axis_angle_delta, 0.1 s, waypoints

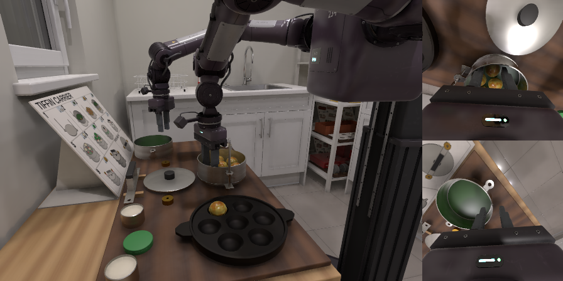R 625 -269 874, 0 0 -100, -43 -90 0, 30. L 436 28 835, 0 1 -100, 48 -88 -1, 40. Base. Camera 428 645 1115, 1 -95 -31, -100 0 -2

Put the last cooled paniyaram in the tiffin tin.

right position: 0.0 0.0 0.0; rotation: 0.90 0.08 -0.42 0.6
left position: 0.0 -0.1 1.7; rotation: -0.64 -0.71 0.28 0.2
base: 0.1 0.0 0.0
